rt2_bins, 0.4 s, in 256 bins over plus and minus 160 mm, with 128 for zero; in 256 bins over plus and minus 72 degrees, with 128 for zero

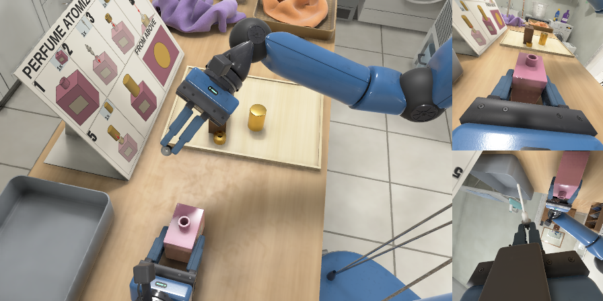R 598 25 191, 34 84 -41, -89 15 -43, 11. L 550 121 44, 5 -97 -24, -100 -5 0, 56. Base. Camera 423 382 703, 13 -58 -80, -96 -29 5

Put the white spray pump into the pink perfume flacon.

0 112 151 126 150 133 121 230 128 128 128 128 128 128 119 128 128 128
